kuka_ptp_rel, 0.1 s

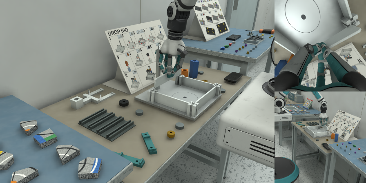R joints 25 26 112 5 39 -28, 522 -202 108, 7 2 -100, 100 -1 7, 8, tips 0 -6 148, 7 -2 151, 6 14 144, -6 13 144, -8 -2 147. Torso joints 626. Base. Camera 36 642 471, 56 -71 -42, -79 -62 0

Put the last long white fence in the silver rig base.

PTP_REL {A1 -0.02, A2 0.12, A3 -0.01, A4 0.01, A5 -0.11, A6 0.00}
GRIP(18.8)
